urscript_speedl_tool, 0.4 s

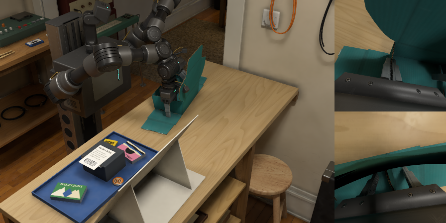R 6 1014 1504, 5 100 -2, -40 0 -92, 67. L 94 974 1691, 63 72 -28, -40 0 -92, 3. Base. Camera 1879, -1 56 83, 100 1 0

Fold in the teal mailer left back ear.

speedl(in_tool([0.001, 0.000, 0.000, 0.00, 0.01, 0.01]), a=5) # right
rq_move(142) # right
speedl(in_tool([0.000, 0.000, 0.000, 0.00, 0.00, 0.00]), a=5) # left
rq_move(243) # left
set_base([0.000, 0.000, 0.000])
